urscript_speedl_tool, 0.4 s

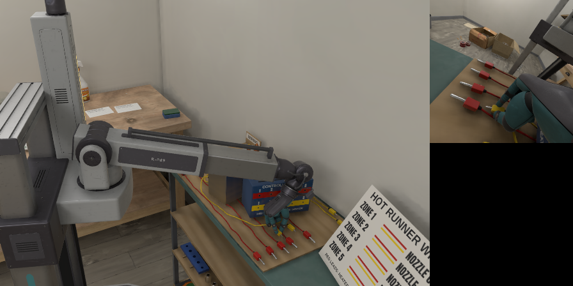R 235 1007 1185, 10 98 -18, -95 4 -32, 0, tips 12 32 122, 17 52 120, 6 33 79, -8 30 72, -17 30 62. Base. Camera 1884, 1 48 88, 100 -1 0

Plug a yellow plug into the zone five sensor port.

speedl(in_tool([0.009, -0.001, -0.001, 0.00, 0.00, 0.00]), a=5)
rq_move(255)
set_thumb([0.000, 0.003, -0.001])
set_index([0.001, -0.003, -0.004])
set_middle([0.001, -0.003, -0.012])
set_ring([0.001, -0.002, -0.011])
set_little([0.000, 0.000, -0.006])
set_base([0.000, 0.000, 0.000])
